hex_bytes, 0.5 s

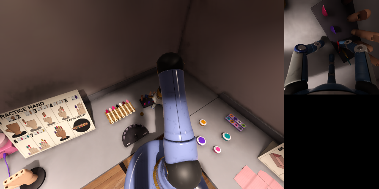R 105 811 570, -13 96 25, 55 -14 83, 44, tips 0 -30 147, 25 15 146, -26 15 146. Base. Head -11 51. Camera 834, 0 78 63, 100 0 0

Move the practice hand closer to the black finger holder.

62A71F76D800800800B35800800800832813814800800800800800800800800
